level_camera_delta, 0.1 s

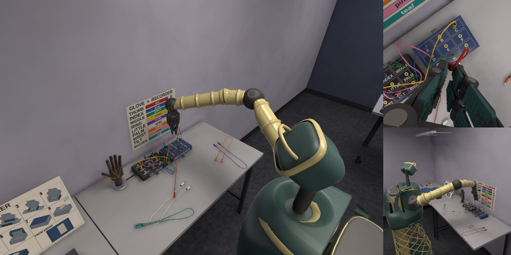R -94 896 1238, 3 98 21, 100 -2 -8, 11. Base. Camera 1152, 2 58 82, 100 -3 0

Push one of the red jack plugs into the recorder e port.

R495543529501511501490 B500500500
